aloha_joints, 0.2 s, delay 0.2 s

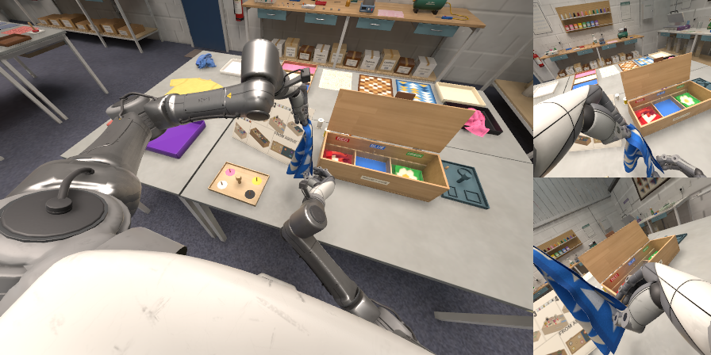R joints 9 9 -56 110 -50 -75 140, 552 6 218, 74 52 -42, 58 -82 0, 22, tips 15 31 134, 24 68 135, 6 69 135, -12 67 132. L joints 56 52 -48 131 48 -80 91, 601 75 398, 0 -43 -91, -100 0 0, 0, tips 17 -42 135, 19 -54 135, 6 -49 135, -11 -52 132. Torso joints 855. Base. Head 20 54. Camera 123 26 744, 54 20 -82, 34 -94 0
[0.985, 0.899, -0.836, 2.284, 0.831, -1.391, 1.593, 0.00, 0.017, -0.042, 0.135, 0.019, -0.054, 0.135, 0.006, -0.049, 0.135, -0.011, -0.052, 0.132, 0.162, 0.157, -0.969, 1.917, -0.879, -1.301, 2.439, 0.21, 0.015, 0.031, 0.134, 0.024, 0.068, 0.135, 0.006, 0.069, 0.135, -0.012, 0.067, 0.132, 0.855, 0.000, 0.000, 0.000, 0.351, 0.951]

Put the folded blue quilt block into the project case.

[0.985, 0.899, -0.836, 2.284, 0.831, -1.391, 1.593, 0.00, 0.020, -0.070, 0.124, 0.021, -0.039, 0.129, 0.006, -0.045, 0.132, -0.011, -0.052, 0.132, 0.162, 0.157, -0.969, 1.917, -0.879, -1.301, 2.439, 0.11, 0.016, 0.035, 0.134, 0.024, 0.062, 0.135, 0.006, 0.062, 0.135, -0.012, 0.057, 0.132, 0.855, 0.000, 0.000, 0.000, 0.351, 0.951]
